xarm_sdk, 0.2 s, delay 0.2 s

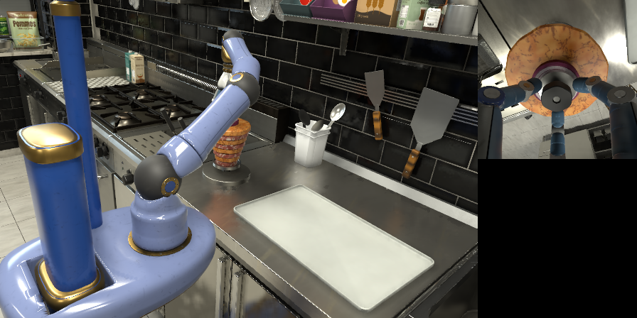R 515 314 258, 0 0 -100, -81 -59 0, 45, tips 0 -30 146, 27 15 146, -26 16 146. Base. Camera -312 -729 673, 59 69 -41, 78 -63 6
arm.set_servo_cartesian([515.5, 313.8, 258.4, 179.7, 0.1, -53.7])
arm.set_gripper_position(270)
arm.move_thumb(0.0, -30.5, 146.3)
arm.move_index(26.7, 15.0, 146.2)
arm.move_middle(-26.2, 15.9, 146.2)
base.move(0.0, 0.0, 0.0)

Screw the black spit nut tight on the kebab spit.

arm.set_servo_cartesian([515.7, 314.0, 258.5, 179.7, 0.1, -54.3])
arm.set_gripper_position(214)
arm.move_thumb(0.0, -26.5, 146.3)
arm.move_index(21.4, 12.4, 146.2)
arm.move_middle(-21.5, 12.7, 146.2)
base.move(0.0, -0.1, 0.0)
